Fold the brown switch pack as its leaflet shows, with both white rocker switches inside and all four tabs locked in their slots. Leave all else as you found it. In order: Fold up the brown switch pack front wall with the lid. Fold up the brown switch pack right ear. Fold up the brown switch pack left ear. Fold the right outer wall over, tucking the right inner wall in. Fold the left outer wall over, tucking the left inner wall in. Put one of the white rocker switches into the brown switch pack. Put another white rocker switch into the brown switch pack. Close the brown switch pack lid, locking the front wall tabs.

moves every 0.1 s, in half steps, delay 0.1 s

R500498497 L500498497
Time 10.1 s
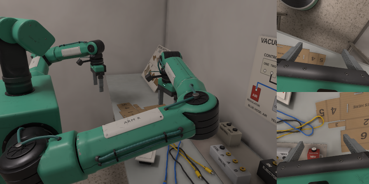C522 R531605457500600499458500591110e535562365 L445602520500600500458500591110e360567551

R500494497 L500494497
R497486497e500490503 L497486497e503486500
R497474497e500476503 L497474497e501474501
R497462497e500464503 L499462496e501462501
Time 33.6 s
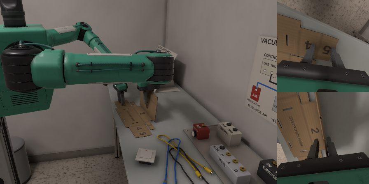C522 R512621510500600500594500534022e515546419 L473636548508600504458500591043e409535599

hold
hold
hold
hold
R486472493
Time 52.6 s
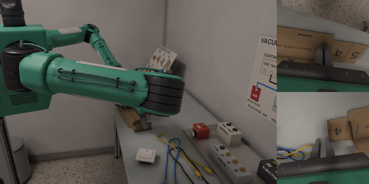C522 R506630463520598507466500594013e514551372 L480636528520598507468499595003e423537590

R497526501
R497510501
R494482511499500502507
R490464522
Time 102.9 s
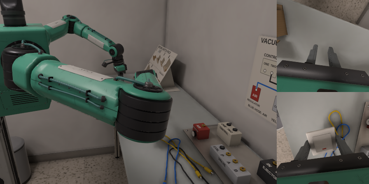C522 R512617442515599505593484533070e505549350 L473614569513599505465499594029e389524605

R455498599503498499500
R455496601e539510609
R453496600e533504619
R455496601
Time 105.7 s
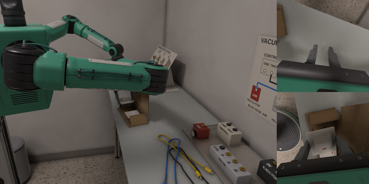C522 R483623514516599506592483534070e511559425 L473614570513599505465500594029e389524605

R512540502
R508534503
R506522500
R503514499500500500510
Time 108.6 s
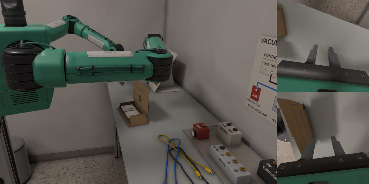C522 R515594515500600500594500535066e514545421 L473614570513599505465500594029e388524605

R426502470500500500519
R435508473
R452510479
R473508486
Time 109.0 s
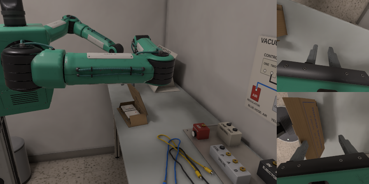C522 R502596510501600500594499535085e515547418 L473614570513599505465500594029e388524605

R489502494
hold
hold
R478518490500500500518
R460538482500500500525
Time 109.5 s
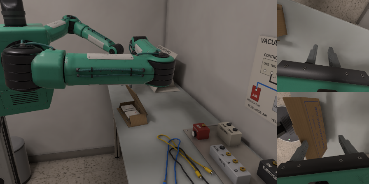C522 R500597509500600500594500535085e515548417 L473614570513599505465500594029e388524605

R458546481
R467538485
R480524491
R493508496
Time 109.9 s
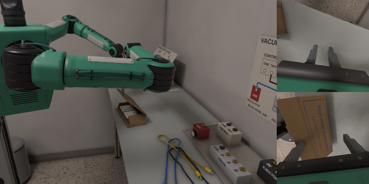C522 R492605506500600500594500535110e515553416 L473614570513599505465500594029e388524605

hold
hold
R495518496
R489538494
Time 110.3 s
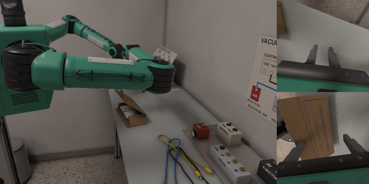C522 R492606506500600500594500535110e514554416 L473614570513599505465500594029e388524605

R486554491500498500500
R487558494 L498498495499500497497
R489564494 L493498478491500495500
R491564495 L486498459482502490496
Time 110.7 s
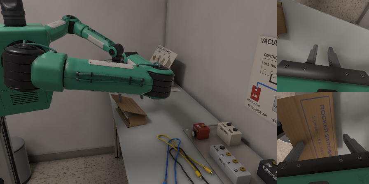C522 R489618505500600500593500536110e513560416 L473614569514599504465501594026e387525606

R495554496 L482500443475502487500
R497540497503500497500 L478500435472502484496
R499528497506500487500 L477500433470502483500
R501530498509500474500 L477500433468502483496e459524507
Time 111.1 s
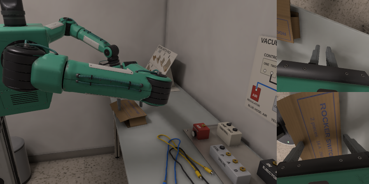C522 R488627505500600501593499536110e513564415 L469614557524596486468522592018e378530608

R503532499512500466500e499502502 L478500433467502485500
R504524499513500468500e499500502 L480498434469502485496
R503512499509500480500e499498502 L479496431470502483500
L475496430468502483500
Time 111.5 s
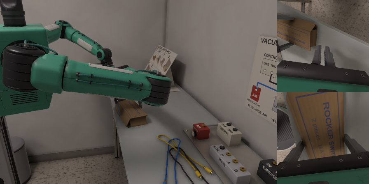C522 R489631505519598508591479535110e513564416 L464615543534587464473546585010e371535609

R499498496499500504500 L475496432468504483500
R498494495495500513500 L477496433468504483496
R498492495494500517500 L480496434470502483500
R498492495494500517500 L491498440470502483495
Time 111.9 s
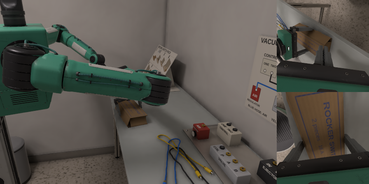C522 R488631505515599506592484535110e513564415 L459614529543571445482567572002e365542610

L524500462474502485500
R499498497499502504490 L558502486480502489500
R504498499 L578504508489500494500
R506498500500500500500 L576506518
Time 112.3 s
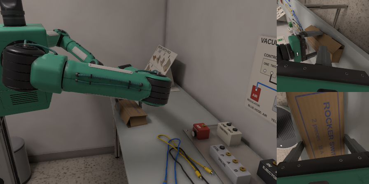C522 R488630505509600504593490535102e513564415 L467614523548557433489579560000e371550609

R506502500503500492497 L548508514
R504504499506500483500 L515514505500500500500
R501506498507500479500 L500520500
R501506498508500482500 L497526497e511510498
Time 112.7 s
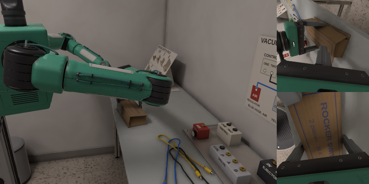C522 R490631506517598507592482535100e513564416 L475618526548556433489580559000e375553608

R501504498506500489500 L499526496
L501522498
L501514498
hold
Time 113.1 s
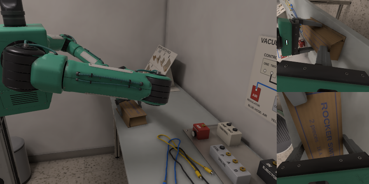C522 R490631506522597509591476534101e513564416 L475622526549556433490580559000e376555608

hold
R501502498501500496500
R501502498501500496493
R503502499502500494500
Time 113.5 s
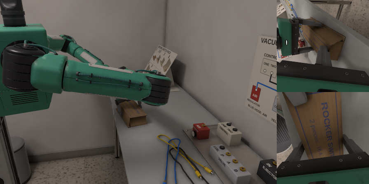C522 R490632506523597509591476534098e513564416 L475622526549555432490580559000e376555608

hold
hold
hold
R501500498501500496504
hold
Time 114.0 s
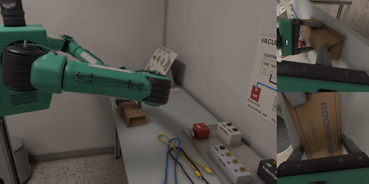C522 R490632506523597510591475534097e513564416 L475622526549555432490580558000e376555608

R503500499501500496508
hold
R501500498501500496510
L498510499
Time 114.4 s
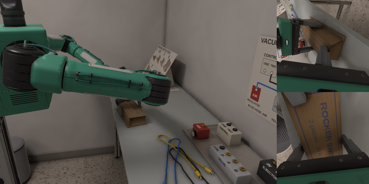C522 R490632506524597510590474534107e513564416 L475622526549555432490580558000e376555608

R499500497 L498514499
L498518499
R498498499500500500503 L498520499
R498496499
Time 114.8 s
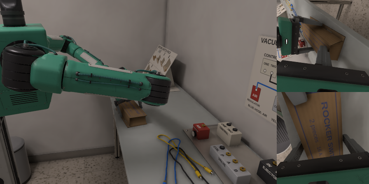C522 R490632505525596510590473534110e513564416 L475623526549555432490581558000e375557608

R501496498499500502500
R501496498
hold
hold
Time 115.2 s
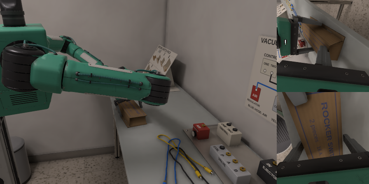C522 R490631506524597510590474534110e513564416 L475623526549554432490581558000e375557608

hold
R501500498500500500495 L499510497
R503502499500500500488 L499506497
L499504497
R501500498500500500497 L499502497
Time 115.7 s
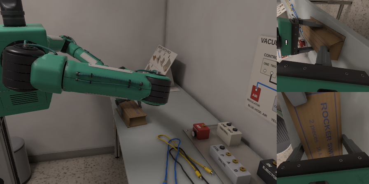C522 R490632506524597509590474534099e513564416 L475623526549555432490581558000e375556608

L499502497
R501500498500500500490
R501500498500500500490
hold
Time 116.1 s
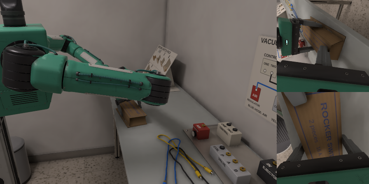C522 R490632506524597509590474534097e513564416 L475622526549555433490580559000e376556608

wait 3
L499498497500500500500
hold
hold
R499498497
hold
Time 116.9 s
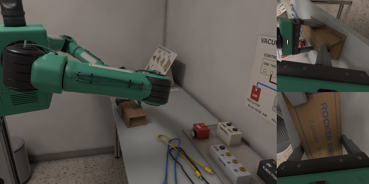C522 R490632506524597509590474534097e513564416 L475622526549555432490581558000e375556608

R499500497 L499502497
L501506498502500501500
R501502496 L501506498504500501500
L501506498
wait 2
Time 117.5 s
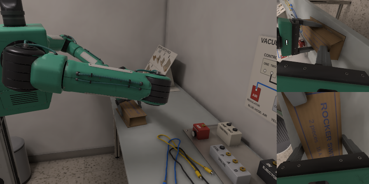C522 R490632506524597509590474534097e513564416 L475622526549556433490580559000e376555608

hold
L499504497
L499502497
hold
L499502497
hold
L501500498
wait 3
L499502497
L499504497
hold
R499502496501500498510 L499504497
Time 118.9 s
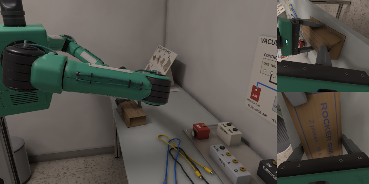C522 R490632506524597509590474534097e513564416 L476622526549556433490580559000e376555608

R499502496501500498504
hold
R500498500500500500500
hold
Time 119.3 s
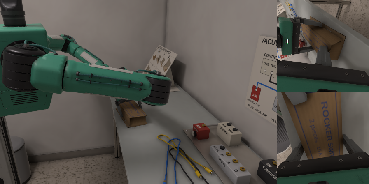C522 R490632505524597509590474534101e513564416 L476622526549556433490580559000e376555608

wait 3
L499502497
hold
L499500497
hold
L499500497
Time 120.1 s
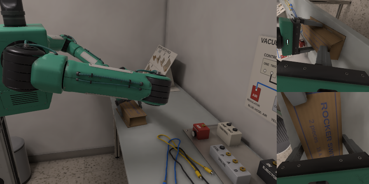C522 R490632506524597509590474534101e513564416 L476622526549556433489580559000e376555608

L499498497
L499496497
hold
hold
hold
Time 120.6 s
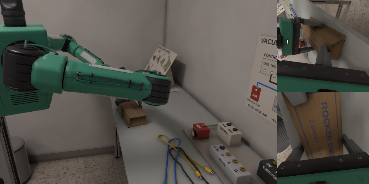C522 R490632506524597509590474534101e513564416 L476622526549556433489580559000e376555608

hold
hold
L499500496
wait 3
L501504496
L499510496
L499514497
L499516497
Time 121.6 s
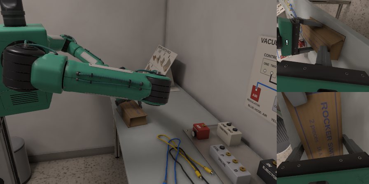C522 R490632506524597509590474534101e513564416 L476623526549556433490580559000e376556608

L499518497
L499520497
L499520497501500503500
L499520497
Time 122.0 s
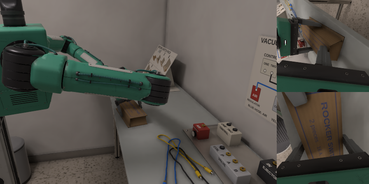C522 R490632506525596509590474534102e513564416 L476624526549555433490580559000e376557608

hold
hold
R499498497500500500508
R497492497 L499516497
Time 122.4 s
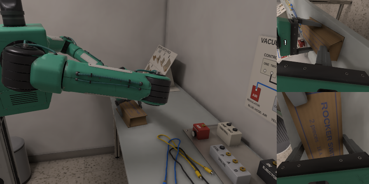C522 R490632506525596509590474534103e513564416 L476624526549555432490581558000e376558608

R499470497 L499494497
R499446496 L496470501503500503521
R499426491 L479454518e472466507
R498414482 L459448539503500499540e438468508
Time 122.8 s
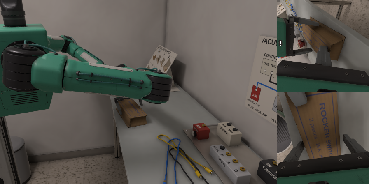C522 R490625505524597509590474534110e514559415 L475620527548556432489580558008e373554608

R500416464 L448454552503500499527
R503426448 L448462554500500500520
R506432439 L457470544
R507436437 L467478535
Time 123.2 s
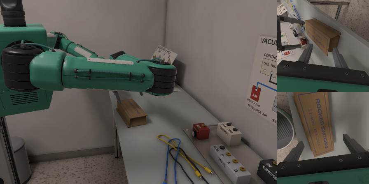C522 R490608497525596510590474534110e516550406 L465611538549556433489580559059e356550609

R504444446 L481488519
R502458458
R500476477
R501492490 L501498498
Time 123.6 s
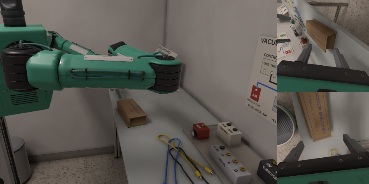C522 R491597487525596510590474534110e517545398 L461609542548556433489580559059e352549609

hold
hold
hold
hold
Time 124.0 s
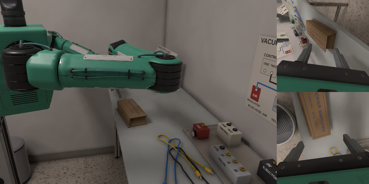C522 R491597487524597509590474534110e517545398 L462609542548556433489580559059e352549609

hold
hold
hold
hold
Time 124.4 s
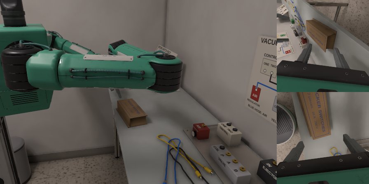C522 R491597487524597509590474534110e517545398 L462609542548556433489580559059e352549609

hold
hold
hold
hold
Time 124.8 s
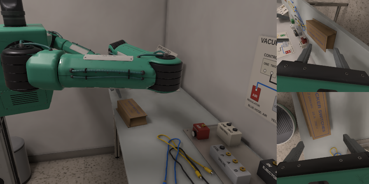C522 R491597487524597509590474534110e517545398 L462609542548556433489580559059e352549609

done
